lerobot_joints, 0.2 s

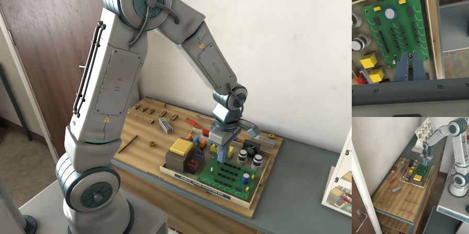R joints 23 19 -2 126 1 35 -111, 415 -164 125, 0 0 -100, -100 9 0, 8. Torso joints 555. Base. Camera -158 -390 702, 67 47 -57, 56 -83 -2
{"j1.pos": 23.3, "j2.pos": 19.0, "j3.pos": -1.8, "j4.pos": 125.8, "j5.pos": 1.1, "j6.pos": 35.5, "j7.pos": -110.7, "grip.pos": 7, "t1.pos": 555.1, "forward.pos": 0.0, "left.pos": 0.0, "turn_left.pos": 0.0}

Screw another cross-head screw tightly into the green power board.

{"j1.pos": 34.6, "j2.pos": 20.7, "j3.pos": 3.3, "j4.pos": 124.3, "j5.pos": -2.0, "j6.pos": 35.1, "j7.pos": -139.3, "grip.pos": 0, "t1.pos": 555.0, "forward.pos": 0.0, "left.pos": 0.0, "turn_left.pos": 0.0}
